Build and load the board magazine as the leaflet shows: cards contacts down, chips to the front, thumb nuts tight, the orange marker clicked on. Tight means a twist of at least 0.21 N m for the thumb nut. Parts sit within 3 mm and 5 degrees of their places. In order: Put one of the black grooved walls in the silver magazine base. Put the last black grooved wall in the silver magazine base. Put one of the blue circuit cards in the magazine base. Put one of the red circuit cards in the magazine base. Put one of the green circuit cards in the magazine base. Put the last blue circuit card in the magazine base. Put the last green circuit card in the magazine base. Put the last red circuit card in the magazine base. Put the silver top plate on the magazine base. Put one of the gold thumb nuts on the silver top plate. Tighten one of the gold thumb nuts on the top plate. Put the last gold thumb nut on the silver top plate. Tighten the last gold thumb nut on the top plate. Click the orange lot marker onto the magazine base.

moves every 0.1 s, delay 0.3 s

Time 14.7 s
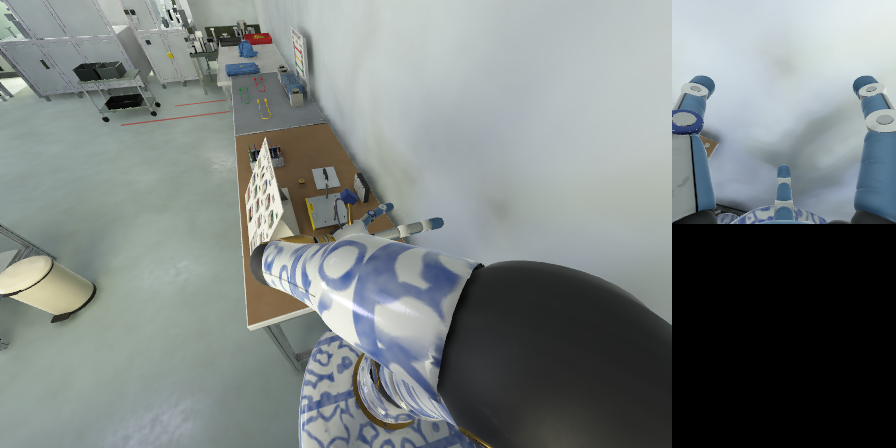C548 R529588320594510532532496405142t500418647i571541647m429541647e518533256

hold
R500502506502499503500t500506500i495497500m505497500
R499506516506499507500t500512500i490494500m510494500
R499511528511498512500t500511500i490494500m510494500
R499516540514497517500t500509499i491495499m509495499
R499518549517497522500t500506500i491495500m509495500
R498521556519497525500t500505500i490495500m510495500
R498522558520498527500t500506500i490494500m510494500
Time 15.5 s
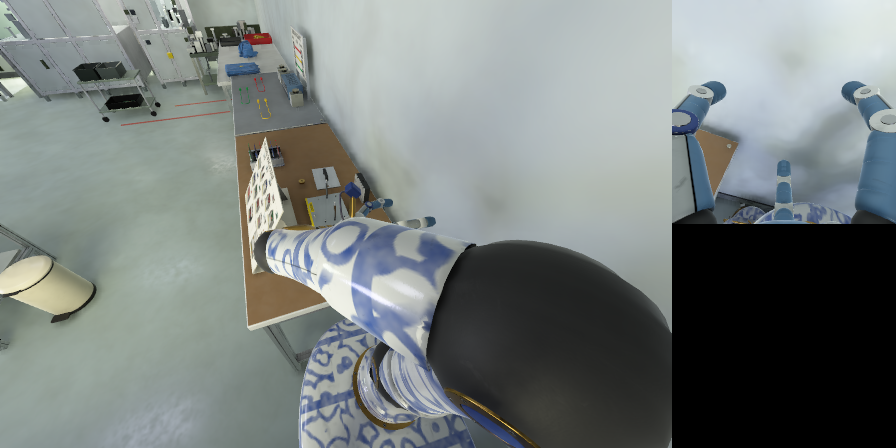C548 R528592328592519535533511406124t500430647i560535647m440535647e518532259

R498523558520499528500t500507500i490494500m510494500
R498522557518501529500t500508500i490494500m510494500
R498522556517502530500t500508500i491495500m509495500
R498522556516503530500t500508500i496498500m504498500
R497522555515505531500t500508500i496498500m504498500
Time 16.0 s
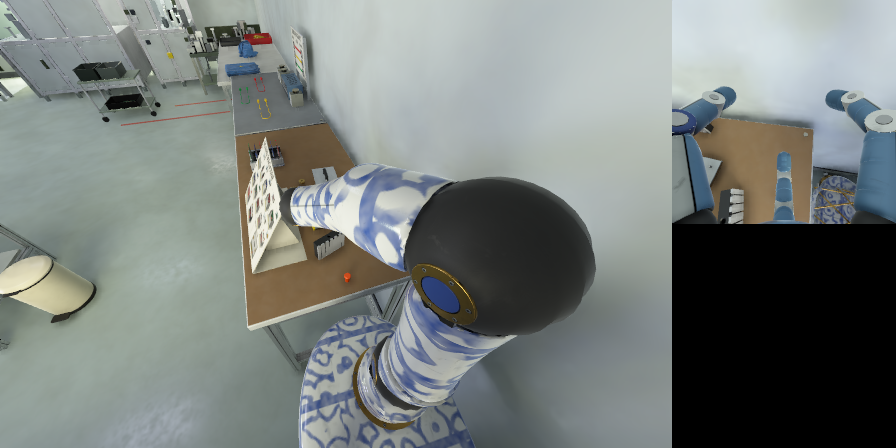C548 R527604358577545546518554417095t500440647i546527647m454527647e518532271

R498522556513506531500t500509500
R498522556511507531500t500499500i497498500m503498500
R499523557510509532500t500508499i486492497m514492497
R499523558509510532500t500503500i500499500m500499500e519514541
R499523558507510532500t500510499i493496498m507495498
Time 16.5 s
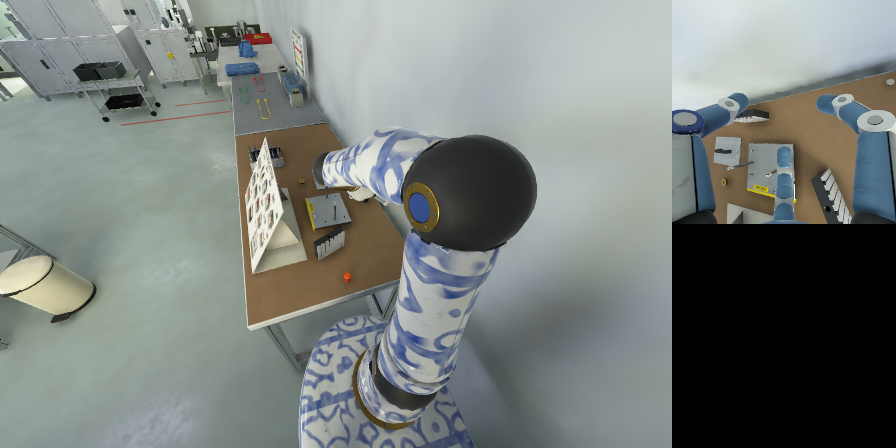C548 R525617387551568552473570434076t500453647i539523647m461523647e521534287

R500523558505511532500t500500501i507504501m493504501
R501522556502512531500t500499500
R502522553501513531500
R502520545500513530500
R501517535498511527500
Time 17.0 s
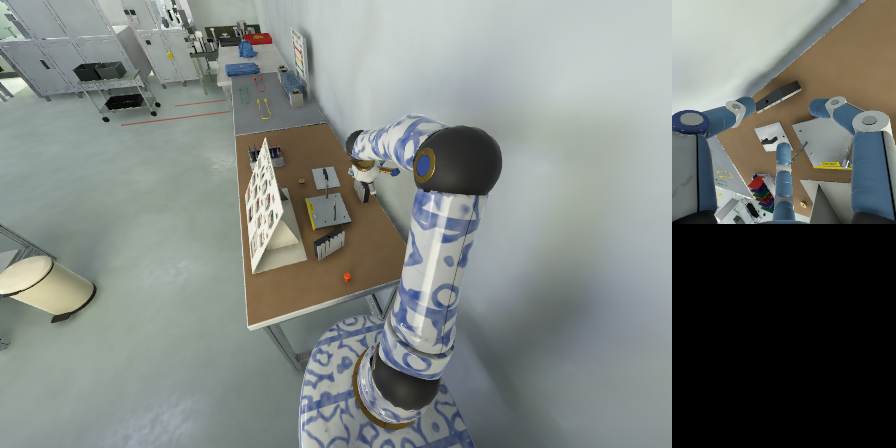C548 R524630417519583553426547452065t500458647i534520646m466519646e531543310

R500512523498509522500
R500509515498507517500
R500505507499504510500
R500502503
hold
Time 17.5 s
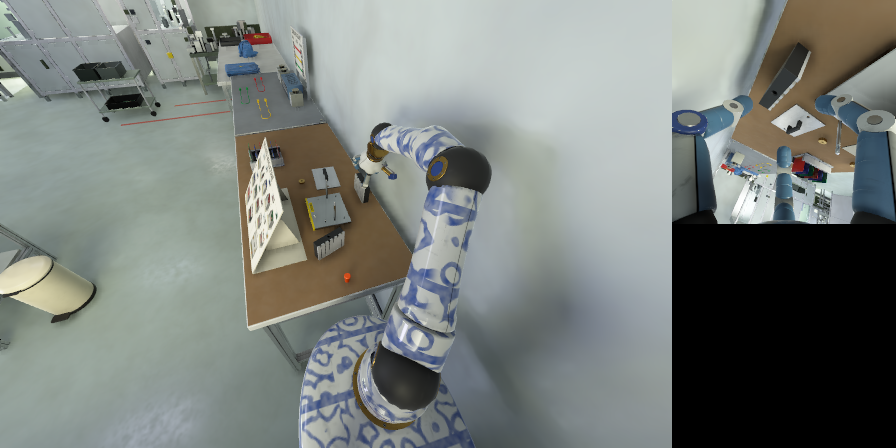C548 R523640436491587548405506471072t500456646i538522647m462522647e544560328

R499499500500500501500
hold
hold
R500506503
R500516508i499500500
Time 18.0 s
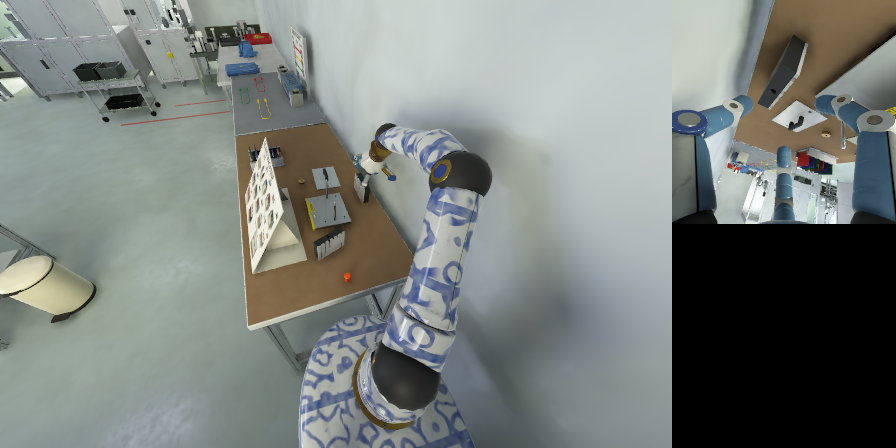C548 R523640437486587548404500473072t500456646i538522647m462522647e547563330

R499526515t500501500m501499500
R497533519501501500500t500510499i488493498m512493498
R496535520t500503500i498498500m502499500
R496533519t500508499i491494498m509495498
R496529517t500498501i503502501m497502501
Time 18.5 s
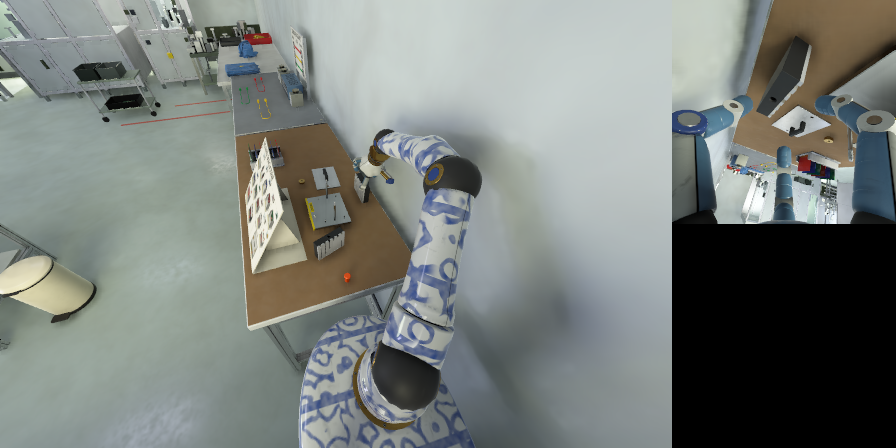C548 R523648442486587548404499473071t500457646i538522647m462522647e547568334

R496524514
R497515509
R499506503
R500501500i501500500
hold
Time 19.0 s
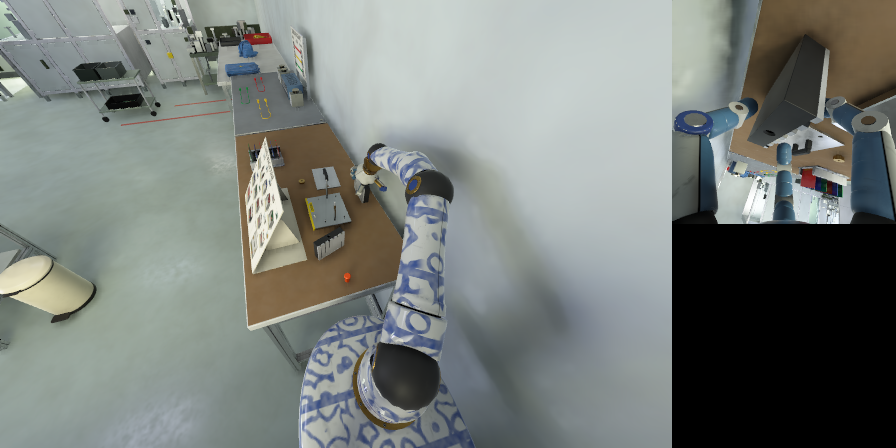C548 R521664450486587548404500473062t500461647i534520647m466520647e543582343

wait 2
R500500499t500501500i499500500m501500500
R500501499500499500500t500506500i495498500m504497500
R500500499
Rt500506500i496497500m504497500
Rt500506500i496497500m505498500
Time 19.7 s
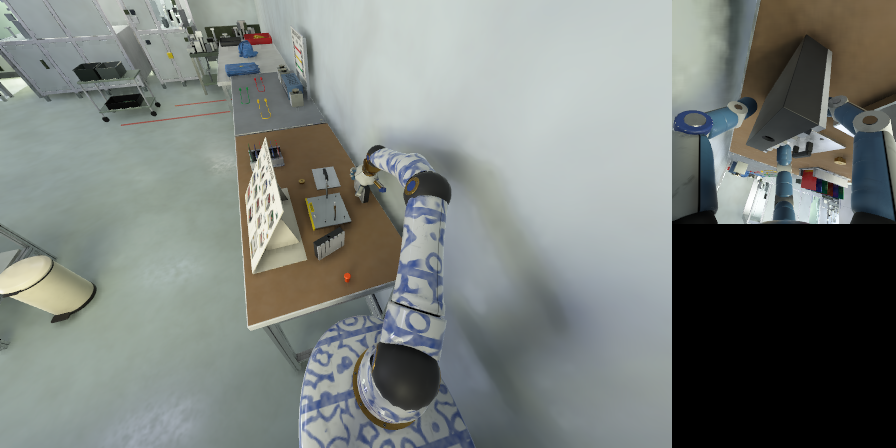C548 R521665451486586549404500473063t500461647i535520647m465520647e543584344

Rt500506500i496497500m505498500
R500500500t500506500i496498500m505498500
Rt500501500i495498500m504497500
Ri496498500m504497500
Ri496497500m504497500
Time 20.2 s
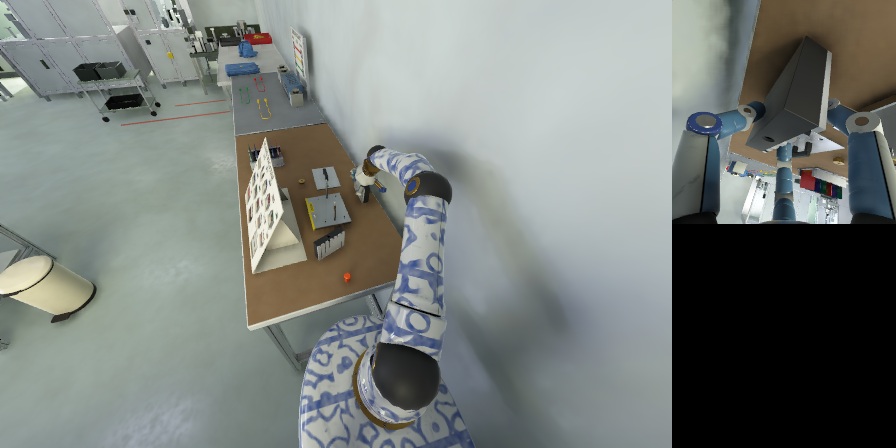C548 R521665450486586548404500473047t500470647i528516647m472516647e543584344

Ri496497500m505497500
Ri496497500m505497500
Rt500507498i494496498m506496498
Rt500517494i484490492m515490492
Rt500525488i475485484m524485484
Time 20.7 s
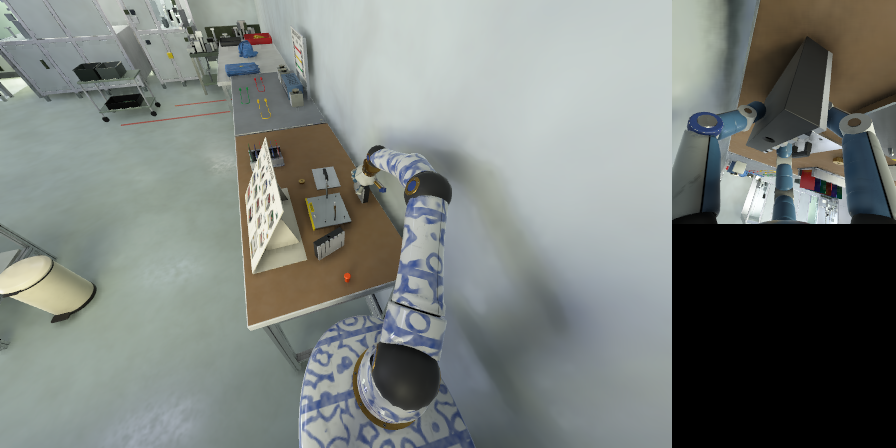C548 R521665450486586548404500473039t500470647i523513647m478513647e543584344

Rt500525488i475484483m525484483
Rt500527488i483484488m518484487
Rt500526488i492484492m509483492
Ri493483493m506483493
Ri493482493m506482493
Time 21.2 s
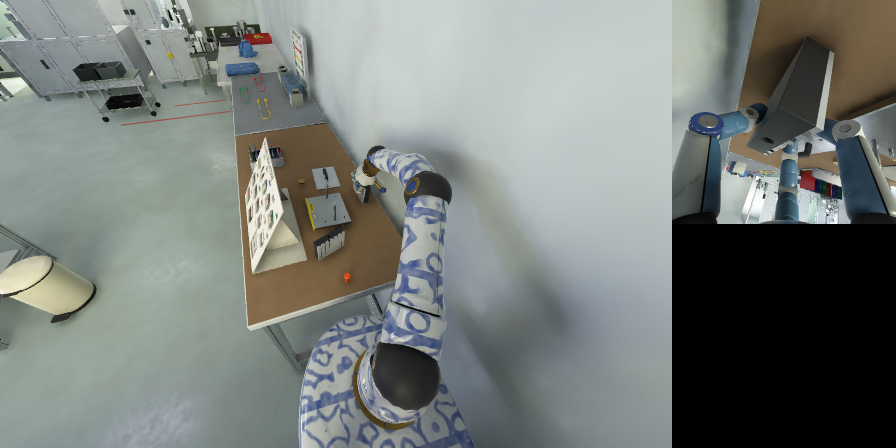C548 R521665450486586548404500473020t500473646i506512641m494512641e543584344

hold
Ri494481493m505482493
hold
R500498499t500527487i496481492m504481493
hold
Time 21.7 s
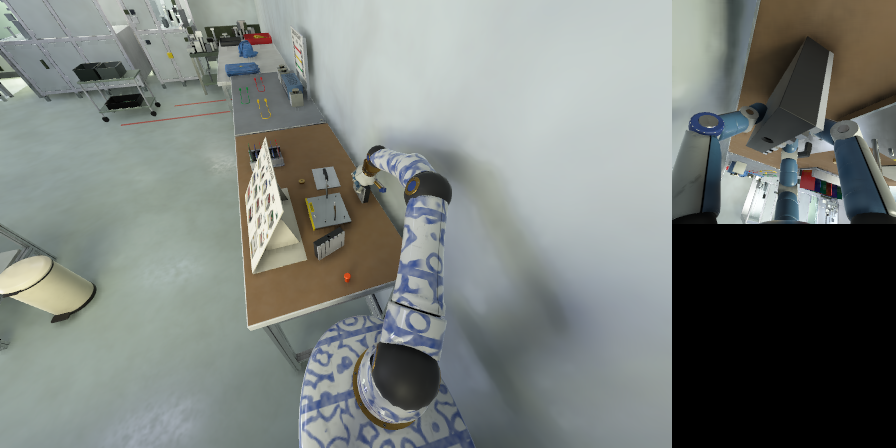C548 R521665450486586548404500473019t500472646i506511642m494511641e543584344

R500499500i497481493m503481494
hold
R500497500i498480493m501481494
R500487499
R499476498499502500500t500528486i499480493m500481494
R497469496497510500500
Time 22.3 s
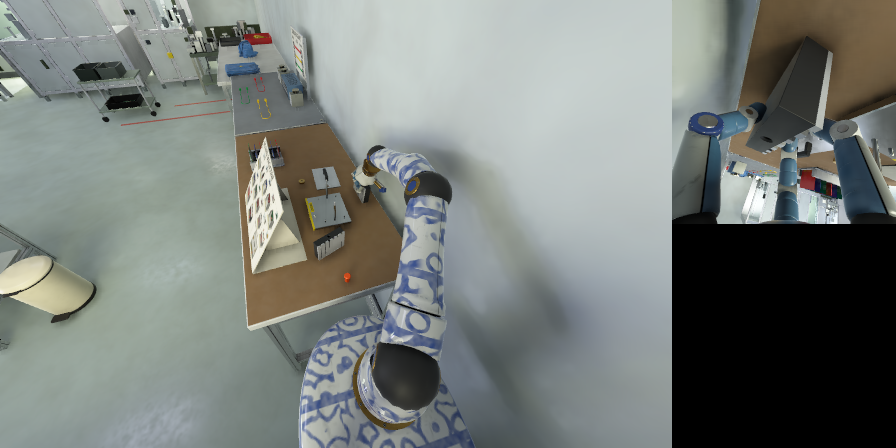C548 R521665450486586548404500473019t500472647i507510642m494510642e543584344

R493466493494518500500t500529486i500480494m498480495
R486468487492525501500
R481472481492530501500
R478474477493532500500
R477474476493532499500
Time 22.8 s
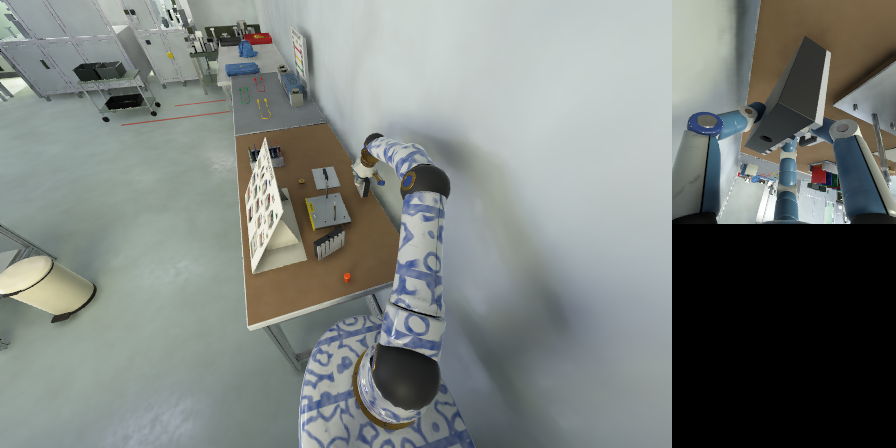C548 R520653449492589546401499486019t500471647i507510642m494510641e538577342

R477474476495533498500e467493495
R477476476496533497500t500530485i501480494m497481496
R477477475497533496500
R477478473499533495500
R478481470500533494500
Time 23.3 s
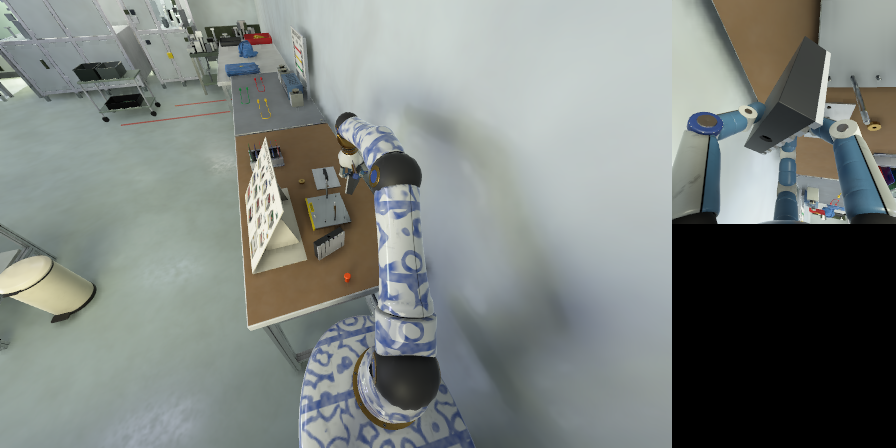C548 R509640437514593533409499541019t500471647i507510642m494509641e521569338

R479483468501532494500
R480487469502529493500
R482490471502525493500
R487493476502519495500
R491495483502514496500
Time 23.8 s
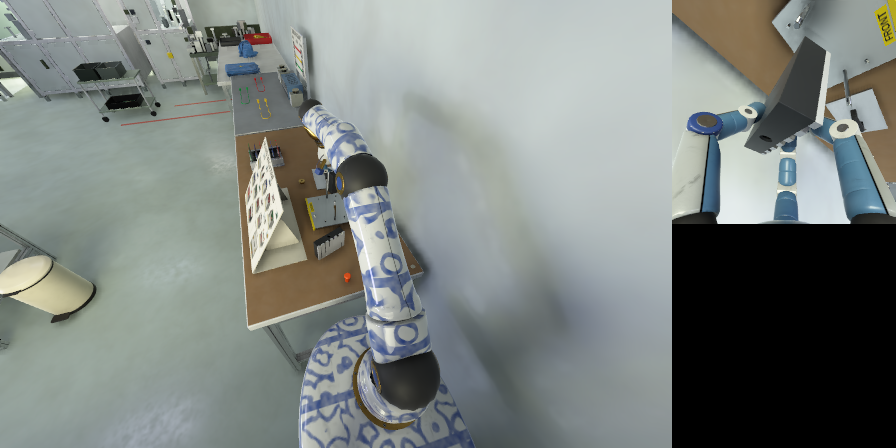C548 R499629423537591517448505585019t500471647i507510642m493509642e505568336

R496497491
hold
hold
hold
hold
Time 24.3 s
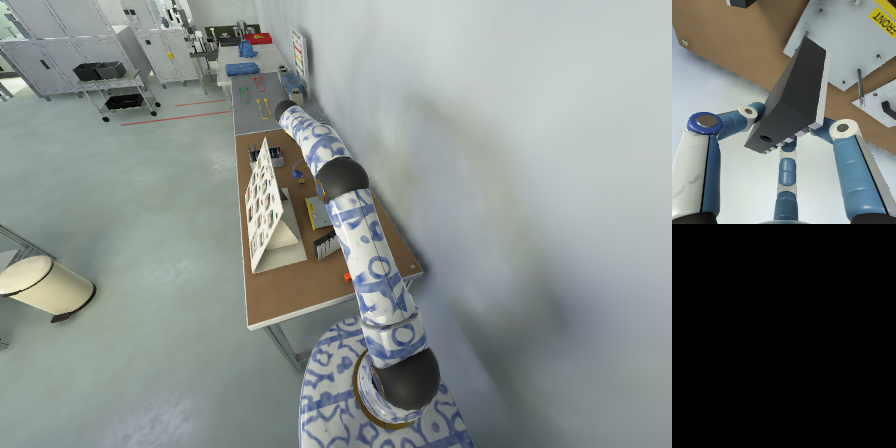C548 R492625412548587508476504597019t500471647i507510642m493509642e497568333

hold
hold
R500500499
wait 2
R501501500
R502509501499500501500
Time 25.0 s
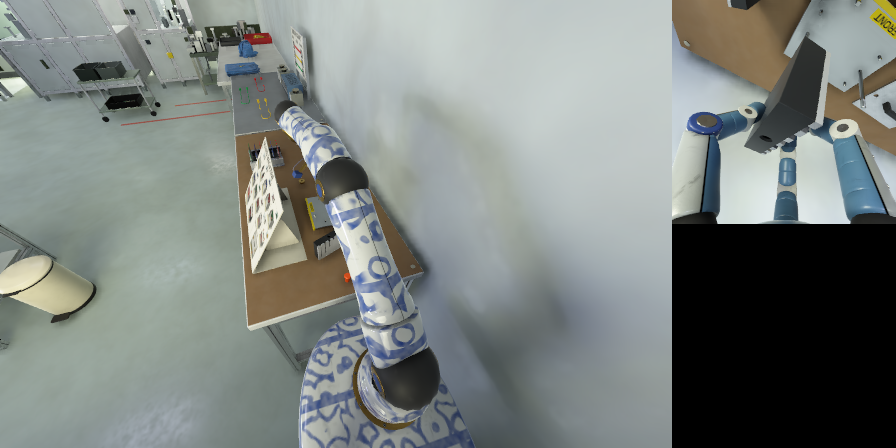C548 R493626412548587508476504597019t500471647i507510642m493509642e497568333

R503517502499500502500
R502520501
R501519500500500501500
R500516500
R500512500
